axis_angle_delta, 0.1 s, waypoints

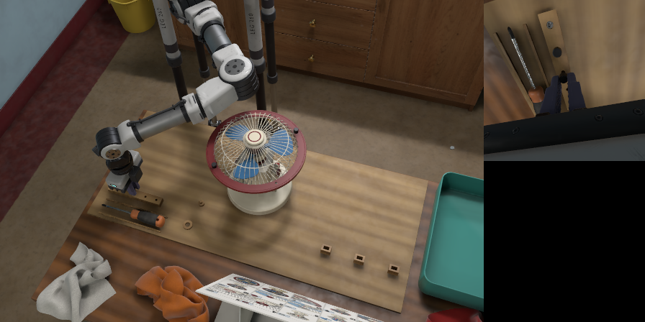R 742 -87 55, -1 0 -100, -98 18 1, 11. Base. Camera 1413 462 1297, -54 -17 -83, -19 98 -8

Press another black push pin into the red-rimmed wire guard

position: 0.6 2.3 2.2; rotation: 0.61 0.18 0.77 0.1; gripper: 0.0
base: 0.0 0.0 0.0
